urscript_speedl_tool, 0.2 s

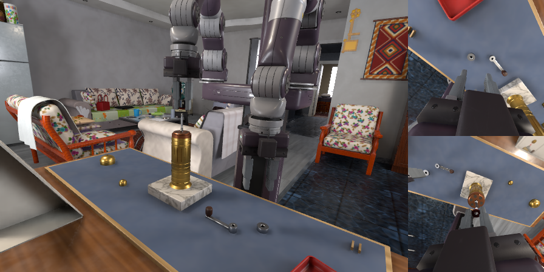R -56 63 581, 0 100 0, -99 0 14, 20. L 134 218 442, 0 100 1, -100 0 3, 42. Base. Camera 344, 1 25 97, 100 -5 0

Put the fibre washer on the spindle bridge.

speedl(in_tool([0.001, -0.001, 0.000, 0.00, 0.00, 0.00]), a=5) # right
rq_move(215) # right
speedl(in_tool([0.035, -0.056, 0.089, 0.03, -0.01, -0.40]), a=5) # left
rq_move(140) # left
set_base([0.000, 0.000, 0.00])
